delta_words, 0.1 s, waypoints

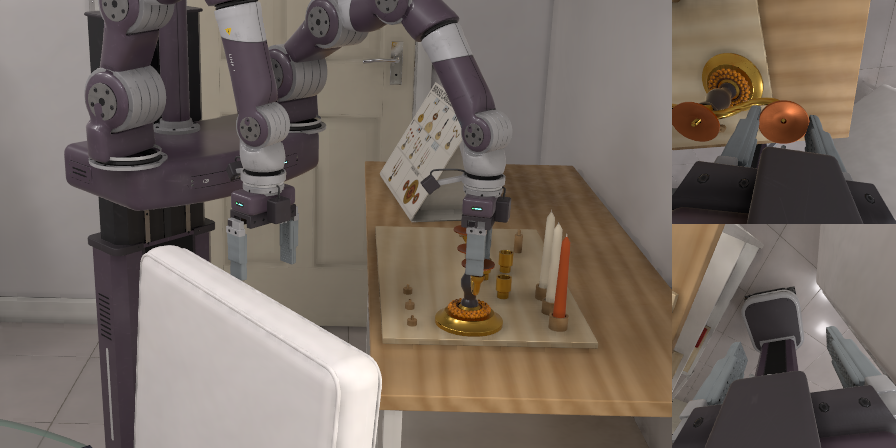R -105 555 1459, 0 100 0, -70 0 -71, 94. L 248 580 1547, 0 100 0, -30 0 -95, 53. Base. Camera 751, 1 32 95, 100 -2 0

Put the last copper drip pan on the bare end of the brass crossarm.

R right 1 L down 11 near 1 tipaway 0 close 10 B500500500
